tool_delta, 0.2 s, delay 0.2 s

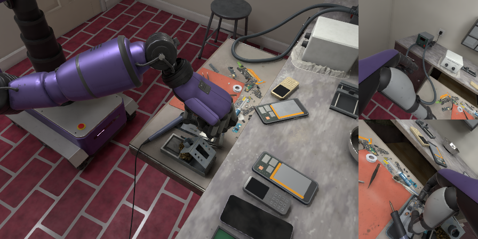R 110 724 554, 0 100 -2, 95 -1 -30, 23, tips 29 47 195, 29 116 197, 11 76 126, -17 71 112, -38 69 101. L 205 475 1160, 16 61 -77, -96 -7 -25, 168, tips 26 18 216, 37 -182 218, 7 -183 219, -22 -184 213, -49 -181 180. Camera 743, 1 78 63, 100 -2 0

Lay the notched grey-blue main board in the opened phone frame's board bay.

R493468428487500500510t497492513i498506509m500500504r500500503l501500503 L500500499500500500500
